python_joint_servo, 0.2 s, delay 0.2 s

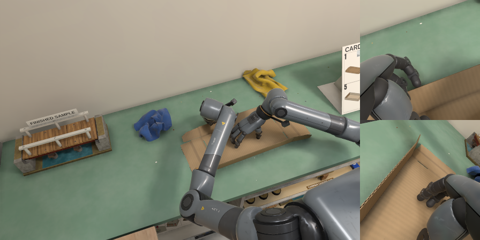R joints 35 33 -40 105 69 -72 -31, 517 -3 16, 1 2 -100, 8 100 2, 89, tips 17 -6 124, 28 99 125, 6 100 125, -17 99 121. L joints 39 31 -37 94 42 -78 57, 626 71 38, -22 -32 -92, -97 -4 25, 29, tips 17 -15 108, 27 -76 108, 6 -44 75, -13 -40 66. Torso joints 655. Camera -50 464 1027, 60 -19 -77, -38 -92 -7
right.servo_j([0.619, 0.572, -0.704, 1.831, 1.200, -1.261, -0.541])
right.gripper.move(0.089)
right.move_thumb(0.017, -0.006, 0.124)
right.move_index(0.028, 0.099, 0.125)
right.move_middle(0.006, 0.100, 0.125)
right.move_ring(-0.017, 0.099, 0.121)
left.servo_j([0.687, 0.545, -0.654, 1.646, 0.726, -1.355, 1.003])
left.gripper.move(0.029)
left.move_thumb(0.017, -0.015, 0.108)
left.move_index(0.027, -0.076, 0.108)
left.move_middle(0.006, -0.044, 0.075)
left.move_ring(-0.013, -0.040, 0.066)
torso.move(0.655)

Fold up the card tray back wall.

right.servo_j([0.611, 0.562, -0.715, 1.785, 1.207, -1.245, -0.581])
right.gripper.move(0.074)
right.move_thumb(0.012, 0.006, 0.125)
right.move_middle(0.006, 0.095, 0.126)
left.servo_j([0.683, 0.543, -0.659, 1.646, 0.736, -1.363, 1.001])
left.gripper.move(0.025)
left.move_thumb(0.017, -0.014, 0.109)
left.move_index(0.026, -0.069, 0.108)
left.move_middle(0.006, -0.044, 0.076)
left.move_ring(-0.013, -0.041, 0.066)
torso.move(0.654)
